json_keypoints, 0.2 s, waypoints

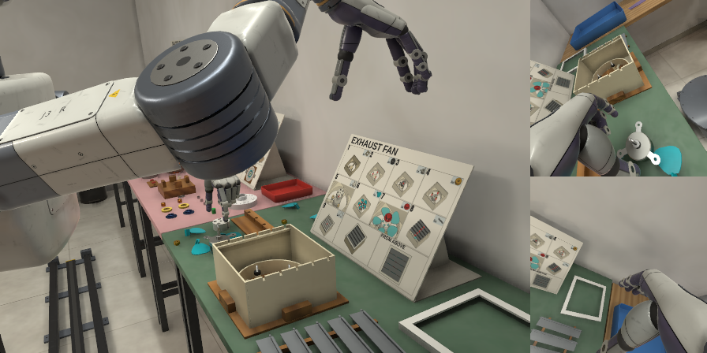R 622 -123 1260, 0 0 -100, 100 0 0, 96, tips 15 -12 123, 21 106 124, 4 106 125, -13 107 122, -28 104 102. L 391 377 913, -14 -6 -99, -39 92 0, 55, tips 15 2 124, 15 -93 125, 6 -44 74, -10 -40 66, -21 -40 59. Base. Camera 353 -762 1346, 14 95 -29, 98 -17 -8
{"right": {"points": [622.4, -123.2, 1380.2, 564.4, -123.2, 1260.2, 680.4, -123.2, 1260.3], "thumb": [15.0, -12.0, 123.1], "index": [21.1, 105.6, 124.2], "middle": [4.0, 106.2, 125.3], "ring": [-12.5, 106.7, 121.6], "little": [-28.1, 104.4, 102.2]}, "left": {"points": [406.9, 384.4, 1031.9, 375.9, 411.7, 913.2, 405.1, 342.6, 913.4], "thumb": [15.4, 1.6, 124.4], "index": [15.0, -93.3, 125.2], "middle": [6.5, -43.6, 74.4], "ring": [-9.9, -40.3, 65.8], "little": [-21.1, -39.5, 59.4]}, "base": [0.0, 0.0, 0.000]}

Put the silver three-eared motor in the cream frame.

{"right": {"points": [622.4, -122.8, 1380.0, 564.4, -122.7, 1259.9, 680.4, -122.7, 1260.0], "thumb": [14.9, -11.9, 123.1]}, "left": {"points": [408.9, 385.0, 1013.3, 379.7, 408.2, 894.5, 405.1, 346.7, 894.9], "thumb": [14.9, -5.2, 125.0], "index": [14.9, -87.6, 125.9], "middle": [5.7, -43.6, 74.0], "ring": [-10.0, -40.3, 65.9], "little": [-20.8, -39.5, 59.4]}, "base": [-0.1, 0.4, 0.000]}
